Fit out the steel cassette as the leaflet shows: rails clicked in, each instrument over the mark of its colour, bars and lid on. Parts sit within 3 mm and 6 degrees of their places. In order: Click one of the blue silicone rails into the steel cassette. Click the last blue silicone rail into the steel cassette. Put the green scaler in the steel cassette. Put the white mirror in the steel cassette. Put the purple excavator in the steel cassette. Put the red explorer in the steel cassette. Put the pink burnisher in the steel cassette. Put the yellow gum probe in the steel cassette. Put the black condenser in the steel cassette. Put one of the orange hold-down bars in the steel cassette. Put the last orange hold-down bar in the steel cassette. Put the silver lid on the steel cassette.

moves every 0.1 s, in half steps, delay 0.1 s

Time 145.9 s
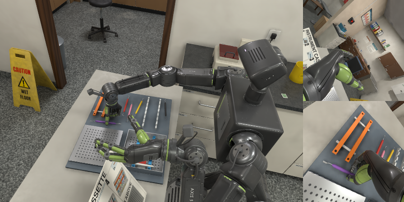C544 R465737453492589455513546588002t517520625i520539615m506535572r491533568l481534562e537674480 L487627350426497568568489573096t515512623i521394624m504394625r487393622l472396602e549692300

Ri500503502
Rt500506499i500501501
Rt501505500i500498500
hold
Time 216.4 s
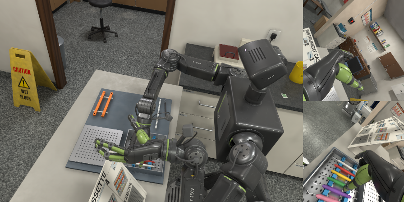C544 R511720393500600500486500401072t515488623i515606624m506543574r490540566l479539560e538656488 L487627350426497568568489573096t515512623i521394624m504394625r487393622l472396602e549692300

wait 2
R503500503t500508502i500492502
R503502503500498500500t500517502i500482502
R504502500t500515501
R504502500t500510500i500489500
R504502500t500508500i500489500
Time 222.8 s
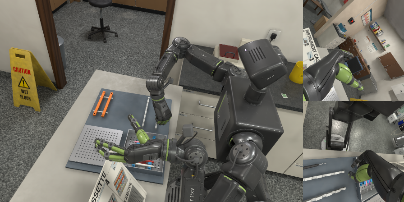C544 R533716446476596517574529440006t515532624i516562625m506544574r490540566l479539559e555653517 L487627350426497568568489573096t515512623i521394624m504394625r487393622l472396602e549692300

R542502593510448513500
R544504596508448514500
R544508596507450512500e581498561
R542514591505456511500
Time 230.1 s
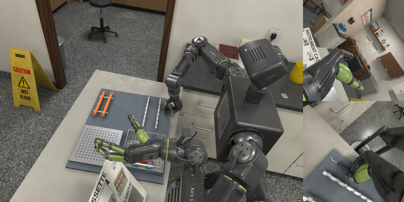C544 R546734481454589503588546495001t520524626i520543616m506536572r491533567l481534562e585661537 L487627350426497568568489573096t515512623i521394624m504394625r487393622l472396602e549692300

R502464499
R502476499
R502488499
hold
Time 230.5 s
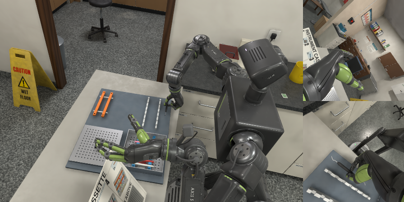C544 R547728480454589503588546495001t520524625i520543616m506536572r491533567l481534562e585659537 L487627350426497568568490573096t515512623i521394624m504394625r487393622l472396602e549692300

R501498502
hold
R502496499500502500500
R502482499499506498500
R498466494498512496500
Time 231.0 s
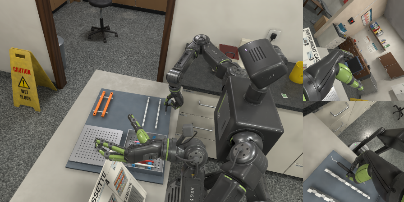C544 R547727480454589503589546494001t520524625i520543616m506536572r491533567l481534562e585658537 L487627350426497568568489573096t515512623i521394624m504394625r487393622l472396602e549692300

R485460471498524494500
R473464448497536493500e441480473
R466478436494544492500e432484464
R464488433493546490500e437490464
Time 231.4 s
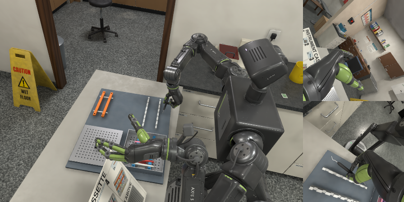C544 R542720473460591511587542475001t520524625i520543616m506536572r491533567l481534562e575655532 L487627350426497568567490573096t515512623i521394624m504394625r487393622l472396602e549692300

R468494436492546491500
R468496437491546493500
R470498441491546493500
R469498444491546493500
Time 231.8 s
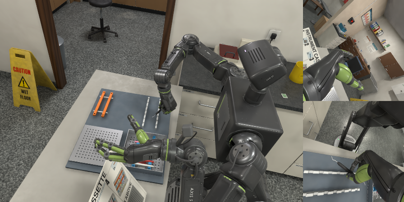C544 R536719461470594517577534447001t520524625i520543616m506536572r491533567l481534562e566655526 L487627350426497568567489573096t515512623i521394624m504394625r487393622l472396602e548692300

R467498444489548496500
R469498444489548496500
R472498445488546498500
R470498446488546498500e478502479
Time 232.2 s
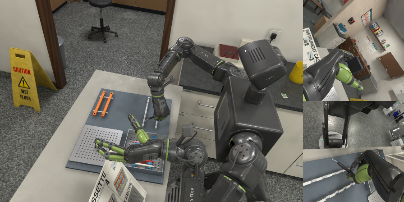C544 R528719447483597519551525418001t520524625i520543616m506536572r491533567l481534562e558657519 L487627350426497568567489573096t515512623i521394624m504394625r487393622l472396602e548692300

R469500444488546498500e476500475
R467502440487546501500e479498476
R467506438488544503500
R467506438488542503500
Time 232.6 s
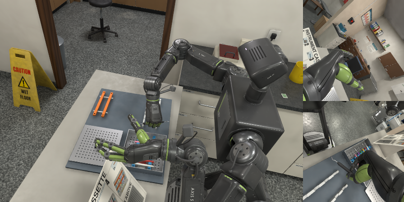C544 R521720433490598515519517403001t520524625i520543616m506536572r491533567l481534562e552657513 L487627350426497568568489573096t515512623i521394624m504394625r487393622l472396602e548692300

R472512447491536504500
R480522459493528503500
R485520471494516502500
R491516484
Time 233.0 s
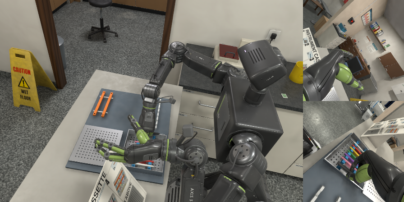C544 R515723422492599511495511401001t520524625i520543616m506536572r491533567l481534562e548659508 L487627350426497568567489573096t515512623i521394624m504394625r487393622l472396602e548692300

R497510493
hold
hold
hold
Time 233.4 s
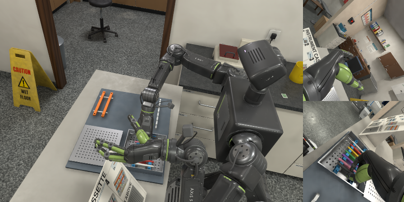C544 R514725420492599511495510401001t520524625i520543616m506536572r491533567l481534562e547660507 L487627350426497568568489573096t515512623i521394624m504394625r487393622l472396602e548692300

hold
hold
R502496504
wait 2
R503498503
hold
R503500501
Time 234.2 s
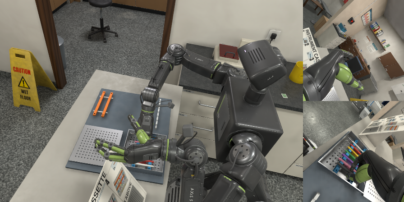C544 R514725421492599511495510401001t520524625i520543616m506536572r491533567l481534562e548660507 L487627350426497568568489573096t515512623i521394624m504394625r487393622l472396602e548692300

R502508499501500497500
R504518498500500496500
R504520500
R503518501
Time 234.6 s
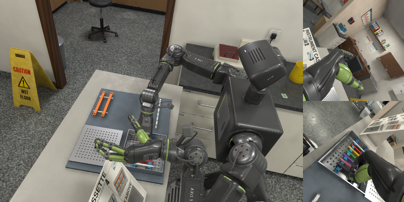C544 R514728420494599511495511401001t520524625i520543616m506536572r491533567l481534562e547662506 L487627350426497568568489573096t515512623i521394624m504394625r487393622l472396602e548692300

R503516501
R503512501
hold
R501500502
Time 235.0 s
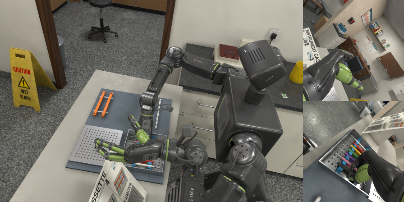C544 R514731420494599511495511401001t520524625i520543616m506536572r491533567l481534562e547664506 L487627350426497568568489573096t515512623i521394624m504394625r487393622l472396602e548692300

hold
hold
Rt499494500i500498500
hold
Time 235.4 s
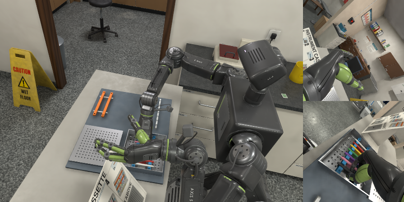C544 R514731420494599511495511401002t520523625i520543617m506536572r491533567l481534562e547664506 L487627350426497568568489573096t515512623i521394624m504394625r487393622l472396602e548692300

Rt499493500
Rt500497500i500498500
Rt500497499i500499500
Rt500497500i500500501
Ri501502501
Rt500497500i501503501
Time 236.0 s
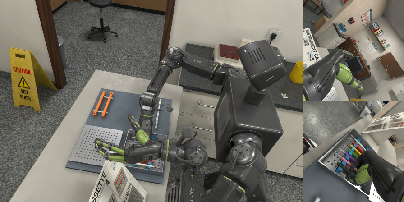C544 R514731420493599511495511401005t519519625i520542618m506536572r491533567l481534562e547664506 L487627350426497568568489573096t515512623i521394624m504394625r487393622l472396602e548692300

Rt500498500
Rt500499500
Rt501500500i500500499
Rt501501500i500499499
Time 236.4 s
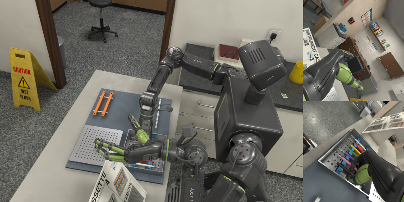C544 R514731420493599511495511401006t519519625i521544618m506536572r491533567l481534562e547663506 L487627350426497568568489573096t515512623i521394624m504394625r487393622l472396602e548692300

Rt501501500
R503498503t501501500
R503492503i499498500
R503480501e500486500
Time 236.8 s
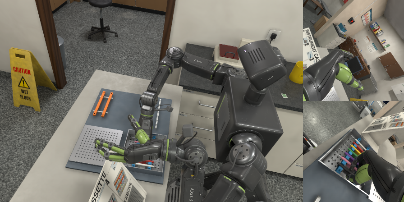C544 R514731420494599511495511401004t520521625i521544618m506536572r491533567l481534562e547663506 L487627350426497568568489573096t515512623i521394624m504394625r487393622l472396602e548692300

R501468502t499498501e498476501
R498454505500504500500t499498500
R493446514499512498500t499500500i500501500
R471448539496528500500
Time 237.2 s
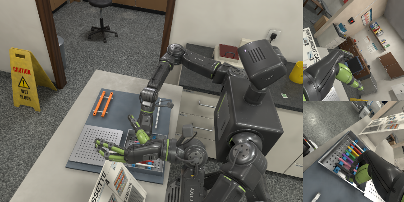C544 R513722421494599511491511401004t520520625i520542617m506536572r491533567l481534562e548658507 L487627350426497568568489573096t515512623i521394624m504394625r487393622l472396602e549692300

R451466563493542499500t499501500
R443484575493548499500
R442494573494550501500
R445498570494552502500e525494528
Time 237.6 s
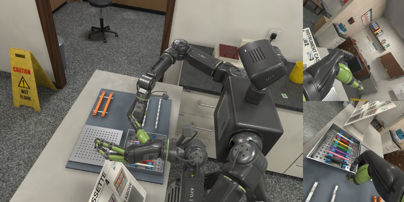C544 R501718436498600507457506410004t519520625i520543618m506536572r491533567l481534562e554656516 L487627350426497568568490573096t515512623i521394624m504394625r487393622l472396602e549692300

R450500565493552503500e524488525
R451500563493552503500e520496520
R453500562495552504500e515500515
R453500562495552504500e511498510
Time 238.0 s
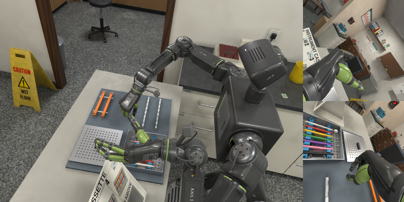C544 R490718449498600503426500433004t519521625i520543618m506536572r491533567l481534562e559655520 L487627350426497568568489573096t515512623i521394624m504394625r487393622l472396602e549692300

R454500564495552504500
R453500562496552506500
R451500563496552506500
R448500566496552506500
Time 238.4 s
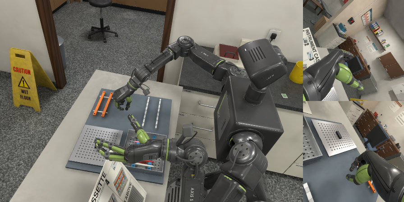C544 R478718463495600500406496467004t519521625i520543618m506536572r491533567l481534562e560656522 L487627350426497568568489573096t515512623i521394624m504394625r487393622l472396602e549692300

R449500568497550508500
R450500565499546507500
R451500563499542507500e485506487
R458500553500534504500e485504485
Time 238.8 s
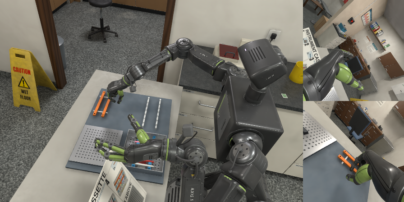C544 R466719477491600500400491502004t519521625i520543618m506536572r491533567l481534562e558658520 L487627350426497568568489573096t515512623i521394624m504394625r487393622l472396602e549692300

R467498545500524504500e485504487
R477498532502514504500
R485498522
R494500511
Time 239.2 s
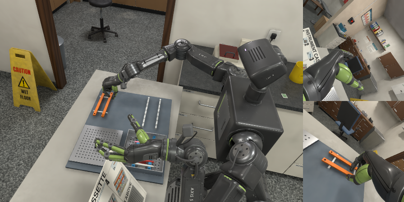C544 R460719485489599501402489514004t519521625i520543618m506536572r491533567l481534562e556658518 L487627350426497568568489573096t515512623i521394624m504394625r487393622l472396602e549692300

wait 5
R502498499
hold
hold
hold
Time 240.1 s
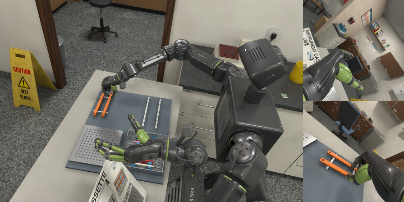C544 R460719485489599502402489514004t519521625i520543618m506536572r491533567l481534562e556659518 L487627350426497568568489573096t515512623i521394624m504394625r487393622l472396602e549692300

Ri500503502m500500501
Rt499493501i501518508m500502512
Rt498481501i502536511m499518538r499501500l500501500
Rt497474499i503546506m500543549r499504498l499503499
Rt497475497i502538499m501563536r499504500l499504498
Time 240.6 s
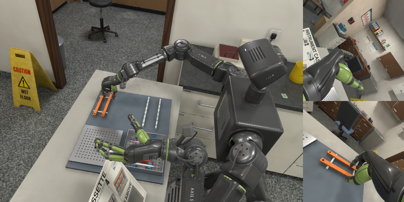C544 R460719485489599502402489514049t517503626i522580629m505554612r491535567l480535561e556659518 L487627350426497568568489573096t515512623i521394624m504394625r487393622l472396602e549692300

Ri502526496m501545514l499503499
Rm501529500r500502500
Ri500506498r500502500l500501500
Rl500501500
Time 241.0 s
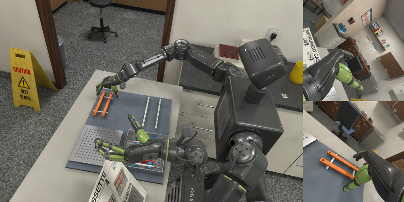C544 R460719485489599502402489514096t515488623i524605624m506605625r490538567l479538560e556659518 L487627350426497568568489573096t515512623i521394624m504394625r487393622l472396602e549692300

Rr500502500
hold
Rr500501499
hold
Rt500517501i500484501m500487500
R502502499
R504504498t500514500i500487500m500487500
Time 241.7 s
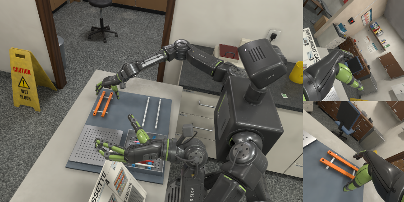C544 R460719485489599502402489514085t515497624i523595625m506599625r490540566l479539560e556659518 L487627350426497568568489573096t515512623i521394624m504394625r487393622l472396602e549692300

R504506498t500513500i500487500m500487500
R503506501t500515500i500487500m500488500
R502506499499498498500t500514500i500487500m500488500
R502504499t500511500i500488500m500488500
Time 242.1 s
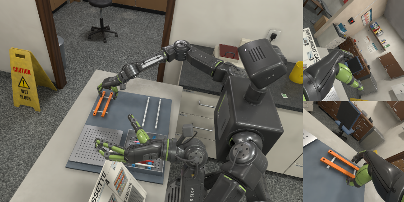C544 R460721485489599502402489514055t515513624i523581625m506584625r490540566l479539560e556659518 L487627350426497568568489573096t515512623i521394624m504394625r487393622l472396602e549692300

R502504499t500509500i500489500m500488500
R502508499t500507500i500496500m500489500
R503518501t500502500i500497500m500496500
R503528501t500499500i501500500
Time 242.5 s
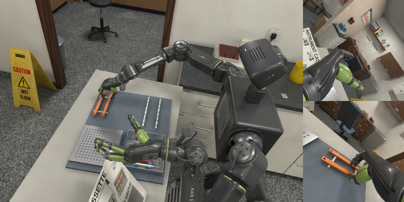C544 R460723485490599501401489513027t515526624i523568625m506568625r490540566l479539560e556661517 L487627350426497568568489573096t515512623i521394624m504394625r487393622l472396602e549692300

R503534501t501503500i500497500m500499500r500500499l500500499
R502530499t500502500i500499500m500498500r499500500
R503524501t501505499i499497499m500497499r500500499
R503512501t500499500i500501500m500501500r500500501
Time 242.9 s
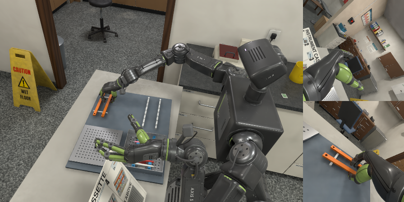C544 R460730485490599501401490513024t515528624i524566625m506567625r490540566l478539559e555665516 L487627350426497568568489573096t515512623i521394624m504394625r487393622l472396602e549692300

R504504500t500499500i500501500m500500501l501500500
Rm500500501
R503498501
hold
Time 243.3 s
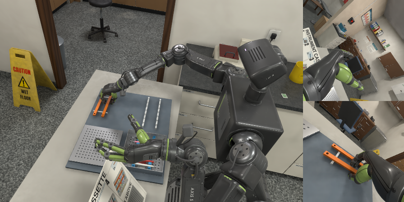C544 R460732485490599501401490513024t515527624i523566625m506567626r490540566l479539559e555665516 L487627350426497568568489573096t515512623i521394624m504394625r487393622l472396602e549692300

Rt500504501i500496501m500495500
hold
Rt500505500i500495500m500494500
Rt500506500i500493500m500494500
Rt500506500i500493500m500494500
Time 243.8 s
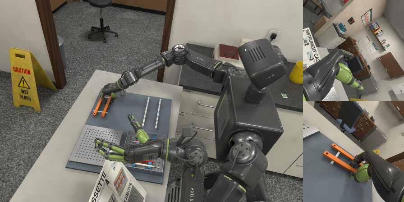C544 R460732485490599501401490513012t515533625i524560626m506560626r490540566l479539559e555665516 L487627350426497568568489573096t515512623i521394624m504394625r487393622l472396602e549692300

Rt500500499i500493500m500499500
Rt500507498i499497498m500497498r500500499
Rt501513496i499495497m500494497r500500497l500500498
R503498501t502519494i498494497m500493497
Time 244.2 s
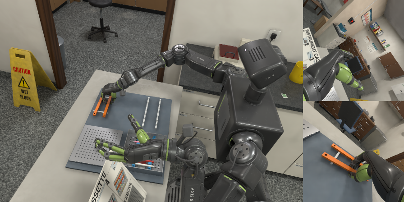C544 R460732485490599501401490513010t515533625i524558626m506558626r490540565l479539559e555665516 L487627350426497568568489573096t515512623i521394624m504394625r487393622l472396602e549692300

R503494501m499493496r500500497l501500497
R503486501i499492497m499492496r500500497e497492499
R502476499i499491497r500500497l501501497e497484499
R505464496r500500497e501480502
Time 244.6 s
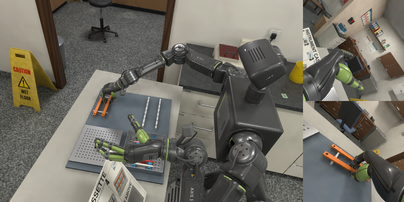C544 R460729485490599501401490513009t515534624i524558626m506558625r490540561l479539555e555663517 L487627350426497568568489573096t515512623i521394624m504394625r487393622l472396602e549692300

R509448490e502476504
R520448470r500501497l500500498e504478505
R534458444e503478501
R546474425e496486495
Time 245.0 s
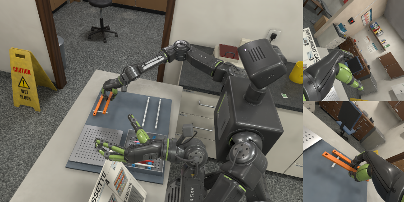C544 R464720478489599501401489513009t515534624i524558626m506558625r490540558l479540553e556658518 L487627350426497568568490573096t515512623i521394624m504394625r487393622l472396602e549692300

R551488417r499501498l500501499e492494491
R552494414e483492481
R554498413
R554498413r500502499l500501499
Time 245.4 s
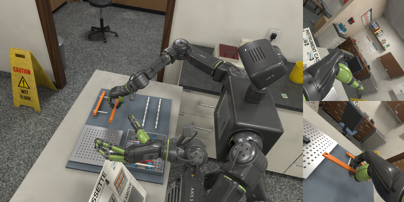C544 R475718459489599501401489513009t515534624i524558626m506558625r490541557l479541552e553657515 L487627350426497568568489573096t515512623i521394624m504394625r487393622l472396602e549692300

R554498413
R554498413
R553498412e466496452
R552498414
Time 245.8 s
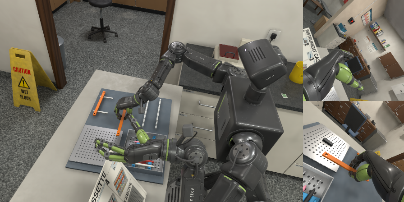C544 R487718440489599501401489513009t515534624i524558626m506558625r490543556l478542551e547657506 L487627350426497568568489573096t515512623i521394624m504394625r487393622l472396602e549692300

R551498417
R552500423
R546500430e473502442 Le497500499
R539502439
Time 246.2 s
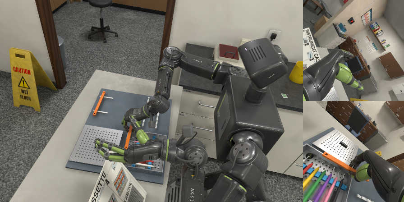C544 R497718422489599501401489513009t515534624i524558626m506558625r490543556l478542551e541658494 L487627350426497568568489573096t515512623i521394624m504394625r487393622l472396602e549692300

R535504445
R529508457
R522512466
R517514475
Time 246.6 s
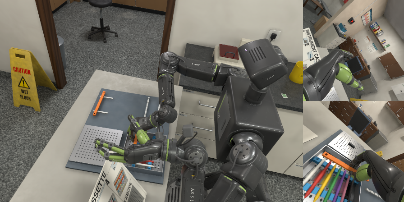C544 R504721412490599501401490513009t515534624i524558626m506558625r490543556l478542551e537660485 L487627350426497568567489573096t515512623i521394624m504394625r487393622l472396602e549692300

R514512483
R509506492
hold
hold
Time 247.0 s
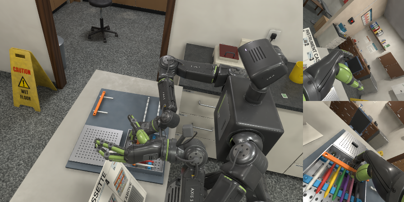C544 R505723409490599501401490513009t515534624i524558626m506558625r490543556l478542551e537662482 L487627350426497568568489573096t515512623i521394624m504394625r487393622l472396602e549692300

hold
Rt503517494m500492497
hold
R502498504
hold
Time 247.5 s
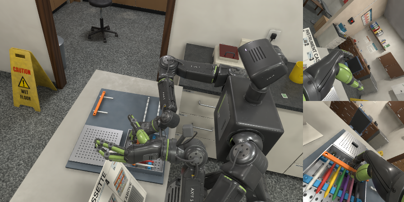C544 R505723409490599501401490513009t516534624i524558626m507558625r490543556l478542551e537662482 L487627350426497568568489573096t515512623i521394624m504394625r487393622l472396602e549692300

hold
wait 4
R501500502499500498500
R499504503497500493500
R499508503495500489500
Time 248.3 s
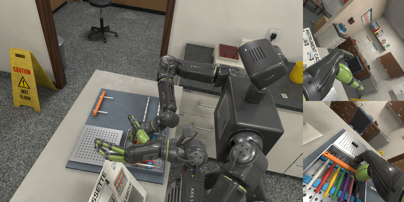C544 R505723410492600500401492513009t516534624i524558626m507558626r490543556l478542551e537662483 L487627350426497568568489573096t515512623i521394624m504394625r487393622l472396602e549692300

R501510502
R503510501e499500498
R503510501
R503508501
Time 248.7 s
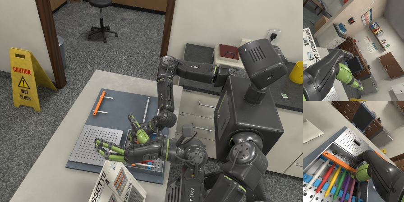C544 R505726410495600499401495513009t516534624i524558626m507558626r490543556l478542551e537663483 L487627350426497568568489573096t515512623i521394624m504394625r487393622l472396602e549692300

R503508501
R501508502
hold
hold
